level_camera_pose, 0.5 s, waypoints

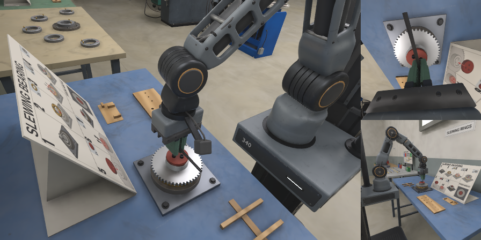R 17 365 350, 0 100 0, -80 0 -60, 5. Base. Camera 482, 5 63 77, 100 -8 0
R504591337500600500420500440005 B500500500

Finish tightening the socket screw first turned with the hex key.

R504593337500600500420500440000
